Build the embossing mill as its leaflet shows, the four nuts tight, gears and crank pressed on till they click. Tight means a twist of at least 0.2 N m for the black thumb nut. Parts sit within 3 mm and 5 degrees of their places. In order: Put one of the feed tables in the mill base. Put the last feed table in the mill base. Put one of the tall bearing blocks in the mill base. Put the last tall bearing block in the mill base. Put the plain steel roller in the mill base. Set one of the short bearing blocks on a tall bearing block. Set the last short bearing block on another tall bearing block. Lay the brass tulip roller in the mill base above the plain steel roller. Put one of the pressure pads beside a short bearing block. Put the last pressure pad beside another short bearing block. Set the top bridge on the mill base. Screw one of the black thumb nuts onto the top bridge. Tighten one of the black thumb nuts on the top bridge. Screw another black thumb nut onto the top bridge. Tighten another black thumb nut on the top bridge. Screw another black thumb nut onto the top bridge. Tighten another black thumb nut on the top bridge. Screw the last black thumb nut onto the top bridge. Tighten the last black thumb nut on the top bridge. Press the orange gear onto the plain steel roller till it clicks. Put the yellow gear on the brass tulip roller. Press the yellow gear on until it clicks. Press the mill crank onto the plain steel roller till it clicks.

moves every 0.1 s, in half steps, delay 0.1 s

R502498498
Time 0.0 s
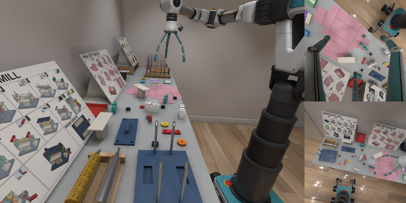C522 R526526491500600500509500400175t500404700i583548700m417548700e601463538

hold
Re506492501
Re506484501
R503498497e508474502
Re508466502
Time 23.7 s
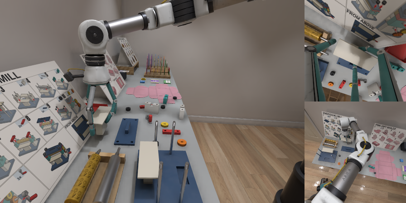C522 R457567374500600500503500600061t500424699i515507700m484508700e530471419

R513348493
R535358478500498500500e505440532
R561378463
R591414442
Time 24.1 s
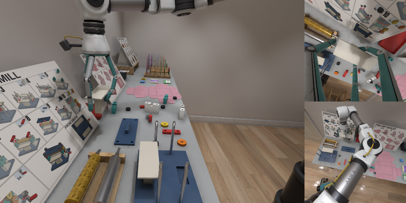C522 R459545372499600500503500600061t500424699i515507700m484508701e531461425

R612448429501498498500
R624476422501496498500
R627488417
R630494416501496498500
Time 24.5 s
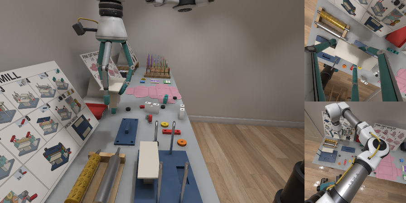C522 R476537361499600500502500600061t500424699i515507700m484508701e533456429

R633496415
R633496415499496497500
R633498415
R630498416498496499500e486506472
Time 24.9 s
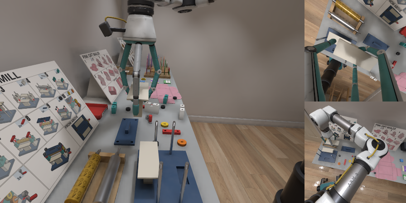C522 R496537348499600500500500600061t500424699i515507700m484508701e532458429

R630500416
R626512418500496500500
R620532422
R597570439
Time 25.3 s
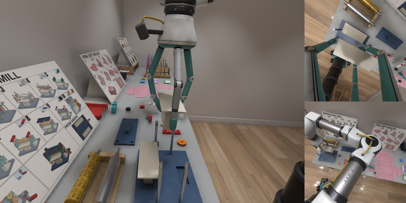C522 R516538334499600500498500600061t500424699i515507700m484508701e529459423

R570602456499498497500
R540628476
R520636488
R509624496
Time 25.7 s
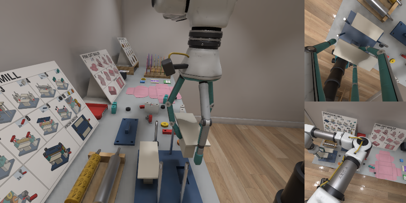C522 R526554327500600500497500600061t500424699i515507700m484508701e528467415

R505602498
R504564500
R503532499
R503510499
